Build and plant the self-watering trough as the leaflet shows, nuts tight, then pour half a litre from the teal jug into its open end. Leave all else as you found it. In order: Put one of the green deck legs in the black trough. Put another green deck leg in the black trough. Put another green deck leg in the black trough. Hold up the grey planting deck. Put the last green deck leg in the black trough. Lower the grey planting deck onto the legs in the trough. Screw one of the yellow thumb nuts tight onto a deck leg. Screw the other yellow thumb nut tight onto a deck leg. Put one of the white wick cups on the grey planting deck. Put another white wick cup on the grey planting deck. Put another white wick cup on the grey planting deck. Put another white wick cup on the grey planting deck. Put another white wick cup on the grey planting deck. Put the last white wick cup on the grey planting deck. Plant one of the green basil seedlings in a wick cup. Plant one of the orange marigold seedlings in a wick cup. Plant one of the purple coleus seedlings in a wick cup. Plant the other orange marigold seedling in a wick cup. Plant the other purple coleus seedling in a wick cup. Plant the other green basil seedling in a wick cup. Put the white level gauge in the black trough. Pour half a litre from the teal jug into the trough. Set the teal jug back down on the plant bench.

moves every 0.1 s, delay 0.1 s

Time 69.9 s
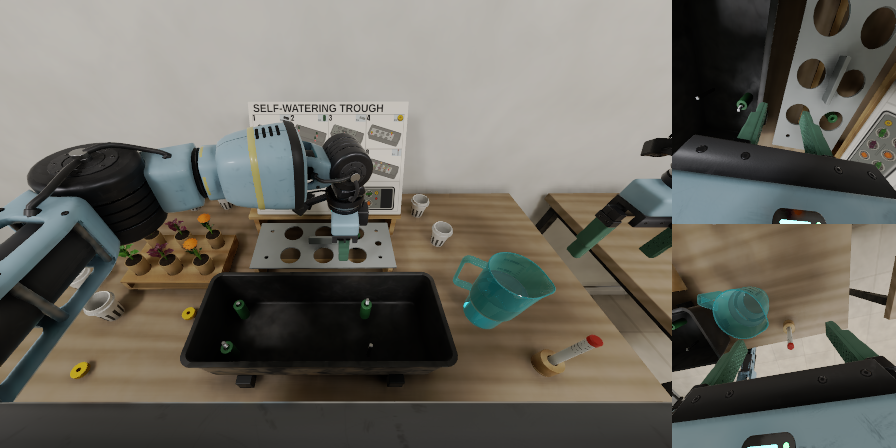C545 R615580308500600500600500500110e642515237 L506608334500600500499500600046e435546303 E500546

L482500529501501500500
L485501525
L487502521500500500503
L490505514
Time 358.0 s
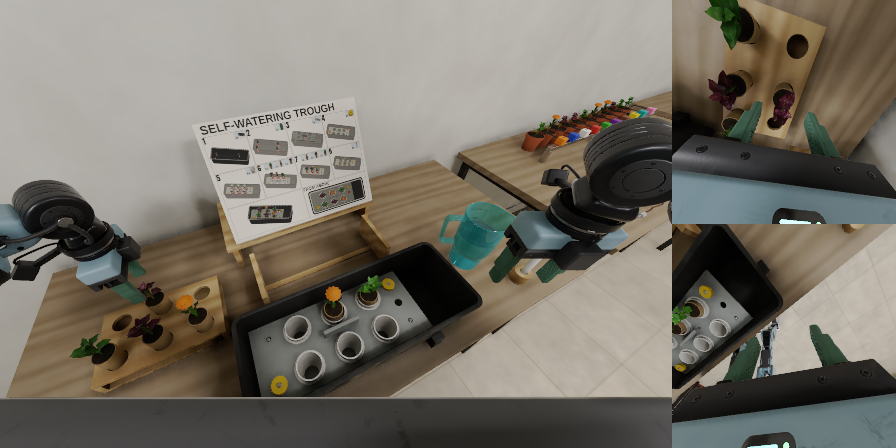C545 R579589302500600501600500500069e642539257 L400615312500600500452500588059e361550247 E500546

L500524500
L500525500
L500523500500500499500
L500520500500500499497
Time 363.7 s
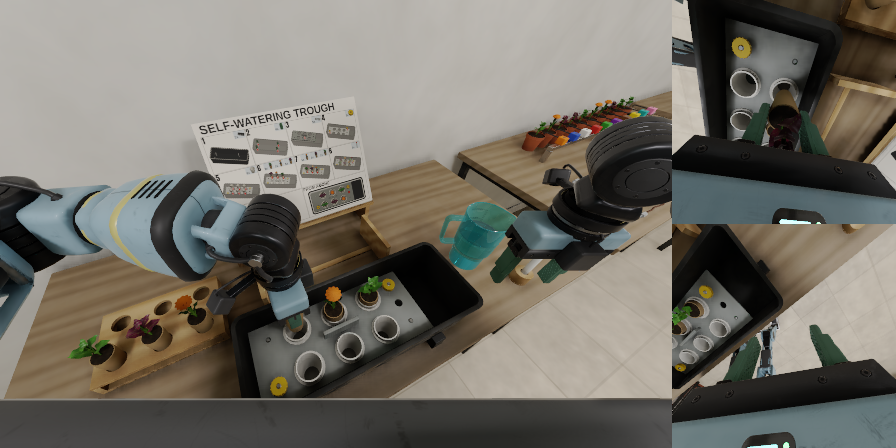C545 R579588301500600501600500500069e642539256 L483610296500600500458500591040e405553296 E500546

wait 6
L500510500e500502499
L500520500
L499526500
L499528500
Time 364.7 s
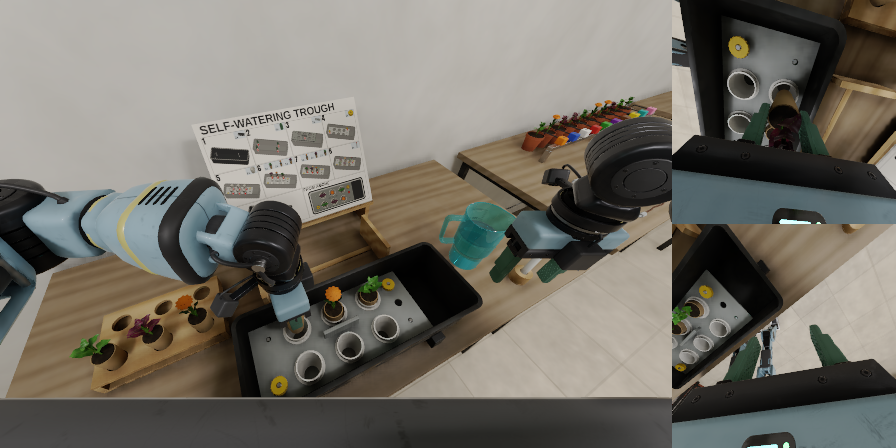C545 R579589302500600501600500500069e642539257 L483614297500600500458500591040e406555296 E500546

L500526499500500500500
L500522499
L500516499
L500513499
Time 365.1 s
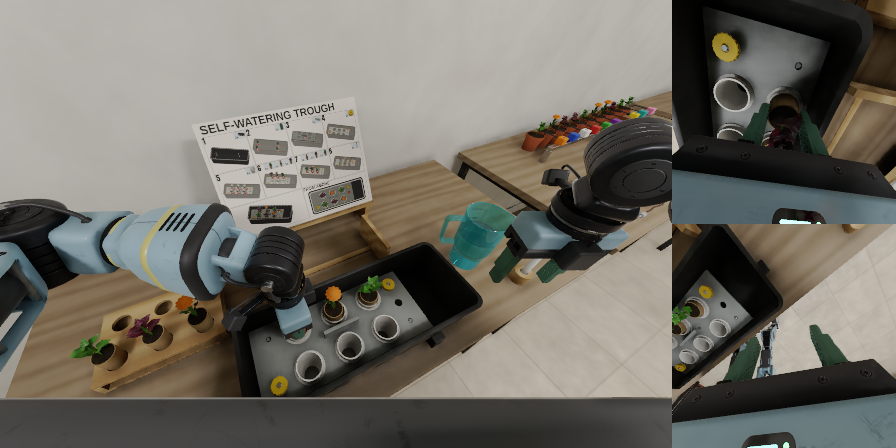C545 R579589302500600501600500500069e642539257 L483625296500600500458500591040e406561295 E500546

L500507500
hold
hold
L500500500500500500514
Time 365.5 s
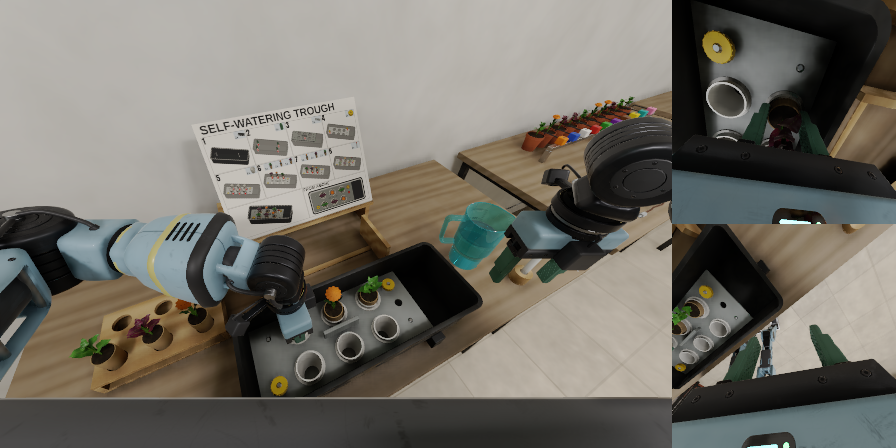C545 R579589302500600501600500500069e642539257 L482628296500600500458500591040e406563295 E500546

L500500500500500500510
hold
hold
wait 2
L500490500
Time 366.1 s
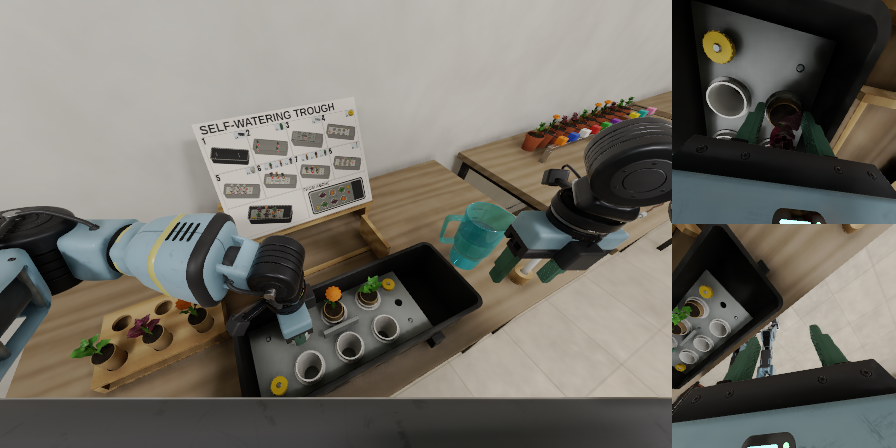C545 R579589302500600501600500500069e642539257 L482628296500600500458500591050e406563295 E500546

L499478500
L499468500
L499463499e498477503
L495457500
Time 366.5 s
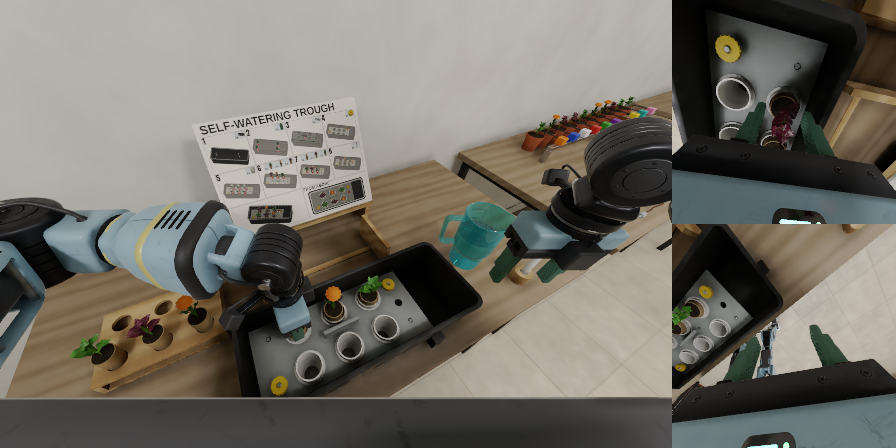C545 R579589302500600501600500500069e642539257 L482620296500600500458500591050e405559295 E500546

L489455502499499500503
L473467505
L457484506500499500500
L447495507500498500500
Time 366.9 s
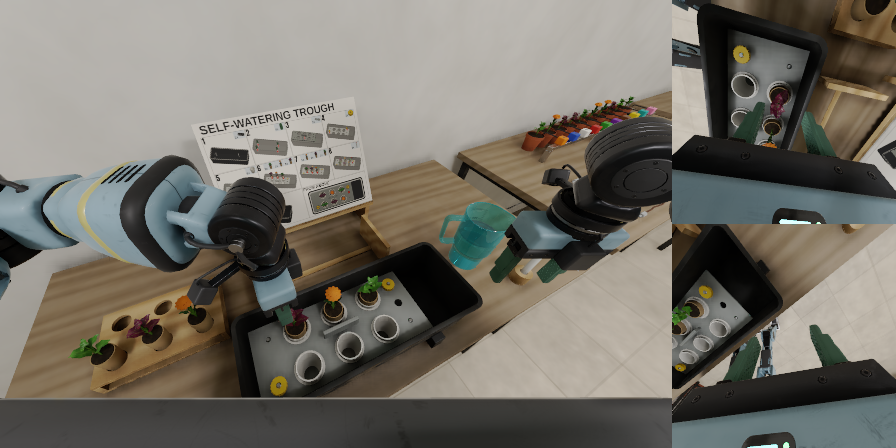C545 R579589302500600501600500500069e641539257 L476603297500600500457500590053e399549293 E500546

L445499506500498500504e454496463
L445501506500498501500
L445501506500498501500
L447501506500498501500
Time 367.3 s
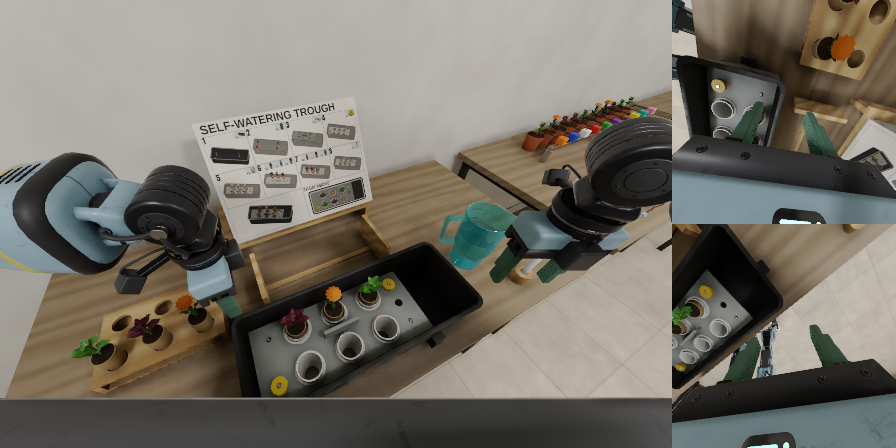C545 R579589302500600501600500500069e642539257 L454602300500600500455500589057e379547278 E500546

L451502505500498500503
L459510504500498500500
L469518503
L483523502
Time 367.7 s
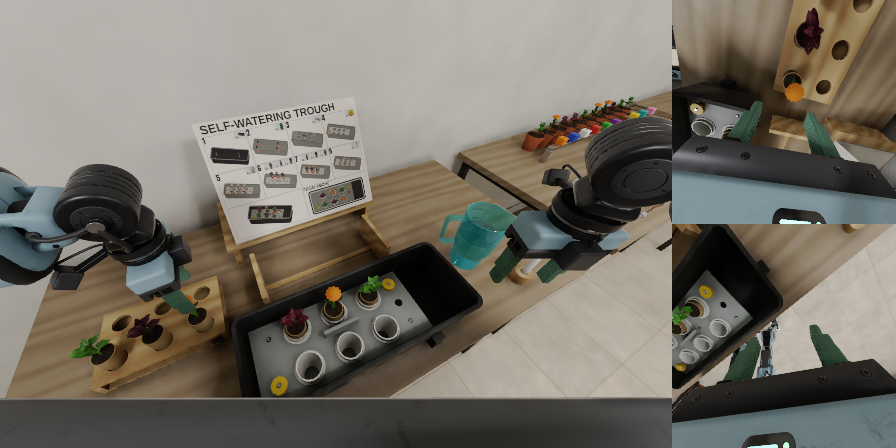C545 R579589302500600501600500500069e642539257 L433604302501600500452500588060e367548261 E500546

L495524501
L500521500
L501516500e501502502
L501508500
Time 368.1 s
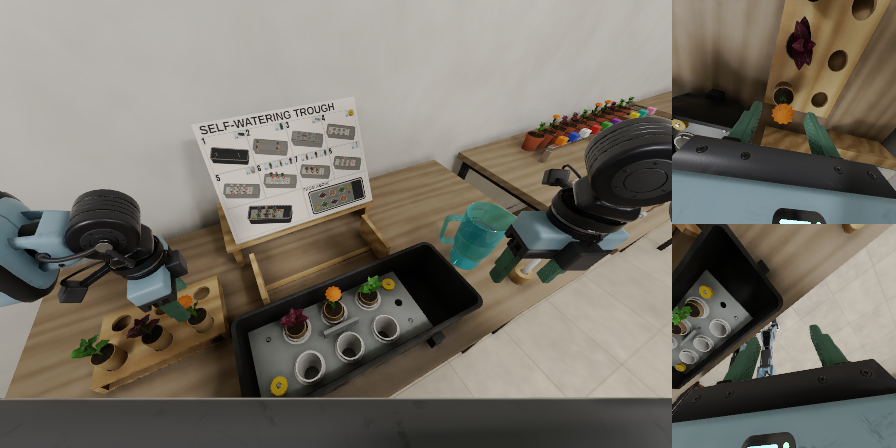C545 R579589302500600501600500500069e642539257 L428613302500600500452500588060e366552257 E500546

hold
hold
hold
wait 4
L500508500500500500503
